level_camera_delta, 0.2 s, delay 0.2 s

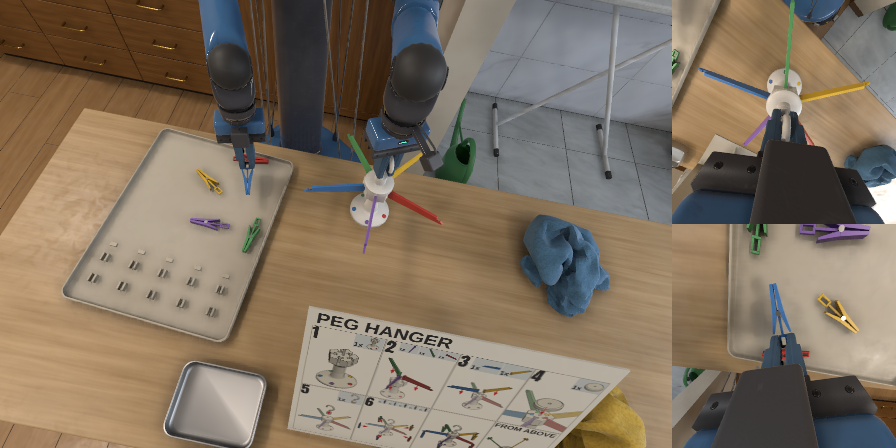R -137 682 488, 2 99 -17, -99 0 -12, 10. L 143 569 407, 0 100 0, 96 0 29, 11. Camera 1556, 8 89 45, 100 -9 0

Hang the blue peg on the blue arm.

R509493492504518481490 L500499500500511500489
